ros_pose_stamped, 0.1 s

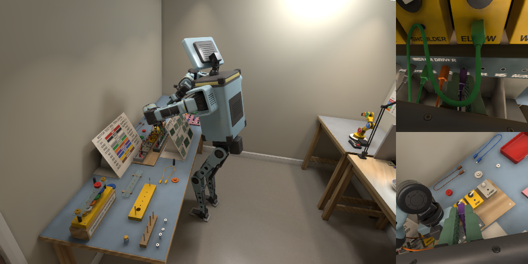R 409 63 283, 68 5 -74, -8 -99 -14, 11. L 386 167 73, -53 -3 -85, 7 -100 0, 11. Base. Camera -578 1449 995, 39 -78 -49, -87 -49 8
right_pose: {position: {x: 0.4085, y: 0.0631, z: 0.2826}, orientation: {x: -0.930, y: 0.061, z: -0.360, w: 0.051}}
right_gripper: {position: 0.0110}
left_pose: {position: {x: 0.3859, y: 0.1672, z: 0.0732}, orientation: {x: 0.961, y: 0.032, z: -0.273, w: 0.008}}
left_gripper: {position: 0.0110}
base: {forward: 0.0000, left: 0.0000, turn_left: 0.000}

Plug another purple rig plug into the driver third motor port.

right_pose: {position: {x: 0.4090, y: 0.0632, z: 0.2828}, orientation: {x: -0.930, y: 0.061, z: -0.360, w: 0.051}}
right_gripper: {position: 0.0000}
left_pose: {position: {x: 0.3859, y: 0.1672, z: 0.0660}, orientation: {x: 0.962, y: 0.032, z: -0.272, w: 0.008}}
left_gripper: {position: 0.0000}
base: {forward: -0.0003, left: -0.0001, turn_left: 0.000}
